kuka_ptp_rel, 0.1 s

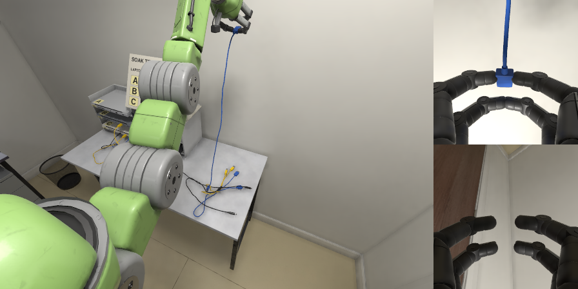R joints 23 -7 78 82 56 -153 -20, 509 -411 1252, 50 -35 -79, 57 82 0, 20, tips 18 -18 131, 18 18 130, -18 18 131, -18 -18 131. L joints 12 96 14 26 48 -103 -72, 821 284 1531, 78 -11 -62, 14 99 0, 15, tips 19 14 130, 18 -17 131, -18 -5 132, -18 5 131. Torso joints 801. Base. Head 25 41. Camera 112 35 1656, 68 32 -66, 42 -91 0

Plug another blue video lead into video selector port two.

R: GRIP(20.8)
L: PTP_REL {A1 -0.11, A2 0.11, A3 -0.40, A4 -0.03, A5 -0.50, A6 0.57, A7 -0.20}
L: GRIP(0.0)
